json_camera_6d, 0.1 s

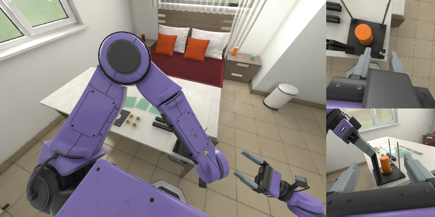R 330 230 464, -77 -51 37, 63 -60 49, 94. L 178 188 513, 22 14 96, 91 32 -26, 41. Base. Camera 694, 0 -63 -77
{"right": {"position": [0.330, 0.230, 0.464], "rotation": [0.028, -0.613, -0.789, 0.634, -0.600, 0.489], "gripper": 0.094}, "left": {"position": [0.178, 0.188, 0.513], "rotation": [0.348, -0.935, 0.059, 0.910, 0.323, -0.259], "gripper": 0.041}, "base": [0.000, 0.000, 0.000]}

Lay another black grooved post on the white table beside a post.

{"right": {"position": [0.330, 0.230, 0.464], "rotation": [0.028, -0.613, -0.790, 0.634, -0.600, 0.488], "gripper": 0.094}, "left": {"position": [0.178, 0.192, 0.518], "rotation": [0.349, -0.935, 0.066, 0.910, 0.321, -0.261], "gripper": 0.038}, "base": [0.000, 0.000, 0.000]}
